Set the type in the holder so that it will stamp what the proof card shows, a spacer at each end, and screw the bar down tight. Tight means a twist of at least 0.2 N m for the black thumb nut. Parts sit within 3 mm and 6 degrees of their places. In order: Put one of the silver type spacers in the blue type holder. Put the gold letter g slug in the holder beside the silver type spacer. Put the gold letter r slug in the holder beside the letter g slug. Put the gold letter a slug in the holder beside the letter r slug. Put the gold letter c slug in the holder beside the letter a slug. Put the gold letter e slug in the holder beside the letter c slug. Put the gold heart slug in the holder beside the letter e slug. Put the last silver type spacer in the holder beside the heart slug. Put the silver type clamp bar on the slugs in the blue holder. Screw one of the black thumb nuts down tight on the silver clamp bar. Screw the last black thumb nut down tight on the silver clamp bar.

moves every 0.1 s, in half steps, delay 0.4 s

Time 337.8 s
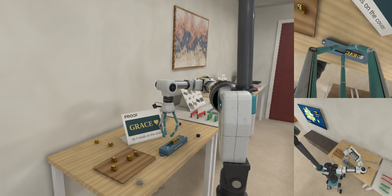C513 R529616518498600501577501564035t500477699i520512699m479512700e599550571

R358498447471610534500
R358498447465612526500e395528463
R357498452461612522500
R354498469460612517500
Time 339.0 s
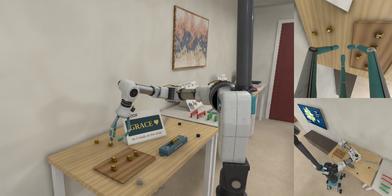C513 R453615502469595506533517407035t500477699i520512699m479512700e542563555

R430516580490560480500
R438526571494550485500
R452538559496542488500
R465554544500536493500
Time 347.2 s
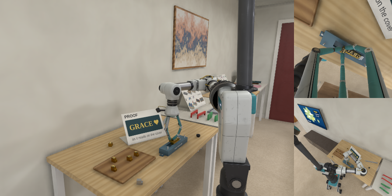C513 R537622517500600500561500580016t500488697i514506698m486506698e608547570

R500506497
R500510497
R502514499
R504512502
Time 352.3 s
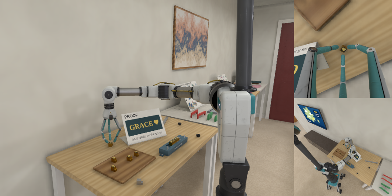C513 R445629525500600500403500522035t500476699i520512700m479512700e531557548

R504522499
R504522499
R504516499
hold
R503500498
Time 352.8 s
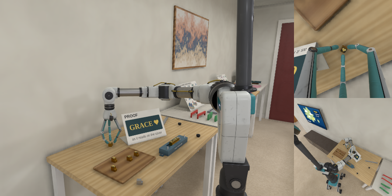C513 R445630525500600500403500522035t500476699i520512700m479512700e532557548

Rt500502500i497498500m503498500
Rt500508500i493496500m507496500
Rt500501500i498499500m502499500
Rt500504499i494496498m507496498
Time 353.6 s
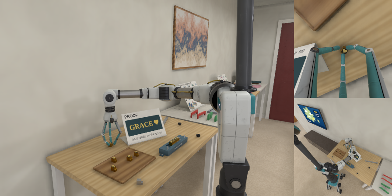C513 R446633525500600500403500523027t500480699i517510700m483510700e532559549

hold
hold
hold
hold
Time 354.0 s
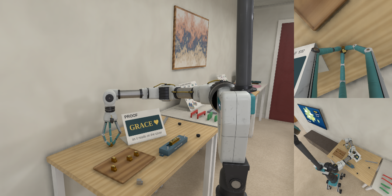C513 R446633525500600500403500522017t500487697i514506698m486506698e532559549

R502462496501504502500
R504426489502510503500
R517398460502526513500
R535400426504542522500
R553426393501558534500
R568456374498568541500
R593482381490578543500e563504540
R619494401483584538500
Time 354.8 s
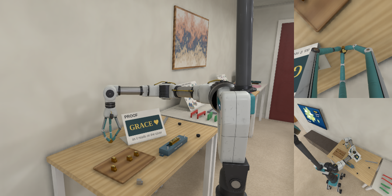C513 R446625523498600501404498528017t500487697i514506698m486506698e533555550

R640496443478588527500
R653498478474590515500
R654498509472592506500
R655498527472594499500
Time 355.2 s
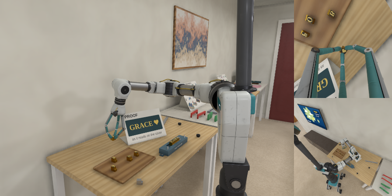C513 R455615505477597506423478560016t500487697i514506698m486506698e541553556

R651496535473594490500
R650496537474592482500
R646496538476588471500
R644498539476584461500
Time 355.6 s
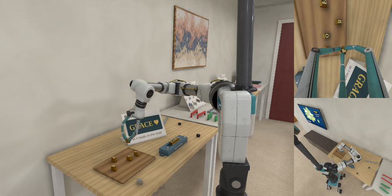C513 R478615499467594508466481592016t500487697i514506698m486506698e556554563

R642502539478574461500
R632510536483564470500
R610526527490548480500
R582538519496534491500
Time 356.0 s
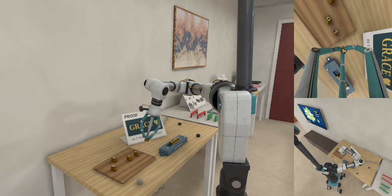C513 R504615506478597507517497598016t500487697i514506698m486506698e574553569

R546534508498520494500
hold
hold
hold
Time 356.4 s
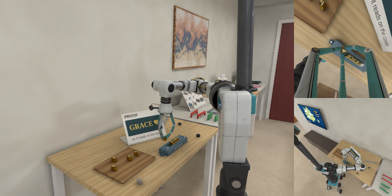C513 R528617512498600501554501584016t500487697i514506698m486506698e593551571

hold
R503510500498500501500
R503522500496498501500
R503522500
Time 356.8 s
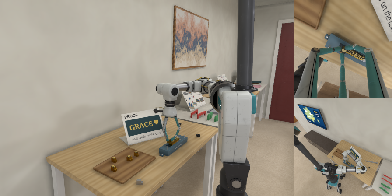C513 R534622513500600500561500579016t500487697i514506698m486506698e600550571

R502516499
R502508499
R500506497
R503510498
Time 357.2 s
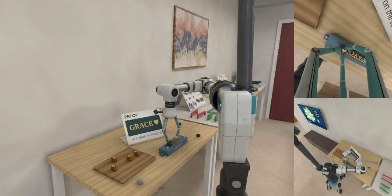C513 R534624513500600498560501580016t500487697i514506698m486506698e601550571

R503512498
R504510502
R505504504
R505500504
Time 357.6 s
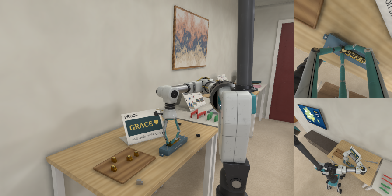C513 R534626513500600498560502580016t500487697i514506698m486506698e602550571

hold
hold
hold
Ri497499499m503499499
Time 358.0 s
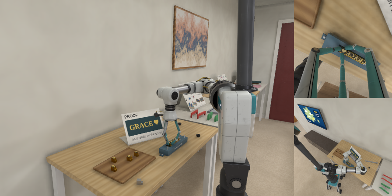C513 R534628514500600498560502580016t500487697i514506698m486506698e603550571

R500494497i500500501m501500500
Rt500499500i501501500m499501500
R500492497t500498500i501501500m499501500
R502490499t500497500i501501499m498502500
R502486499t500497500i502502500m498502500
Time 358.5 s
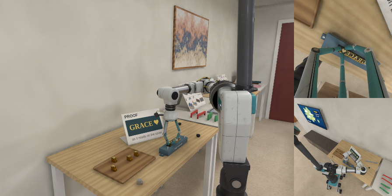C513 R535628514500600498560502580017t500487697i514506698m486505698e603550571

R502478496t500496500i504503500m496503500
R502472496t500495501i504503500m497503500
R502476496t500495502i503503501m497503501
hold
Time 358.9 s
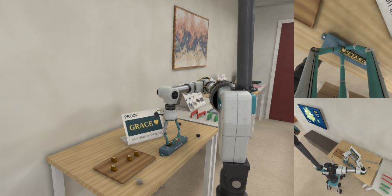C513 R535627514500600498560502580021t500484697i516507698m484507699e603550571

Rt500498501m499502501
Ri500501500
Rt500499500
hold
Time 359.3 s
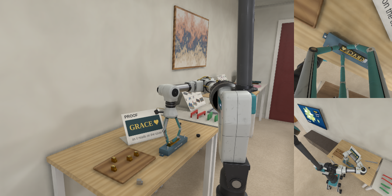C513 R535624514500600498560502580032t500478699i520511699m480510699e604549571

R496484488
R487462472501496502500
R474450445502492503500e430506503
R457454412505486504500
R443468388506482508500
R437480372506478511500
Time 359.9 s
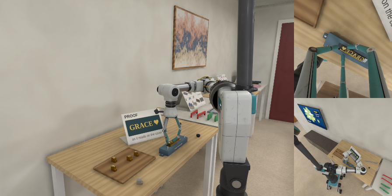C513 R535623514500600498560502580035t500476699i521512699m480512700e603549571

R435490366505476516500
R438494364504474522500e334518449
R439498366500472527500
R439498368497472530500
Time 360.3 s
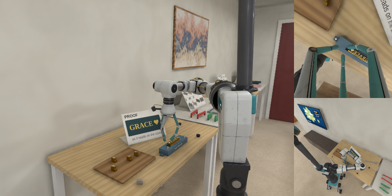C513 R528616502498600500555501584035t500476699i521512699m480512700e584552571

R439500368496472525500
R435500369495472514500
R432500369499472498500
R426502368501474482500
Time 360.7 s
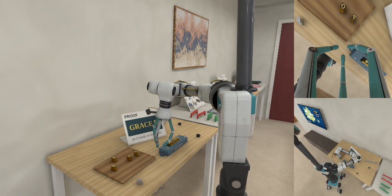C513 R516615481487599501542504591035t500476699i521512699m480512700e553556562

R429514371506476471500
R432532379508480467500
R447550402508484471500
R466564435506488481500
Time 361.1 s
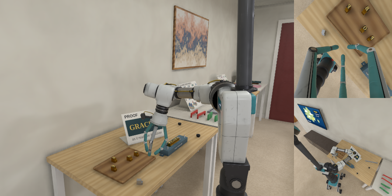C513 R504615459478597497526509596035t500476699i521512699m480512700e531559547

R484558465
R495538486
R499516496
hold
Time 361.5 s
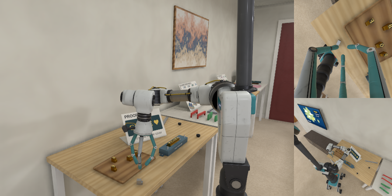C513 R494620439496600499514501599035t500476699i521512699m480512700e512562525

hold
hold
R505506494
R506514491
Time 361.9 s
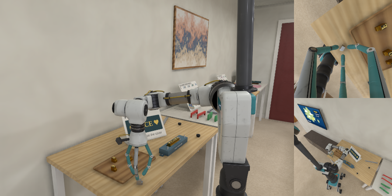C513 R492628435500600500511500599035t500476699i521512699m480512700e510566521

R506520491
R502520493
R502518496
R500516497
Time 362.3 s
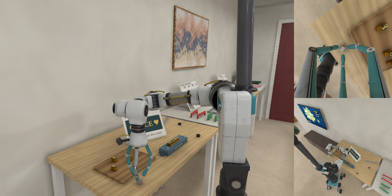C513 R492629435500600500512500599035t500476699i521512699m480512700e511566521

hold
hold
hold
R503500498t500502500i498499500m503498500
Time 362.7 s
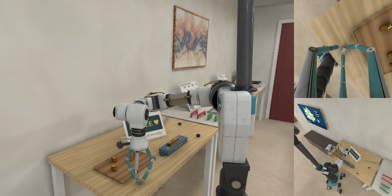C513 R492632434500600500512500599035t500476699i521512699m480512700e511568520

Rt500508500i493496500m508496500
Rt500501500i499499500m502499499
Rt500505499i493496498m507496498
Rt500502500i498499500m502499500
Rt500504501i497498501m503498501
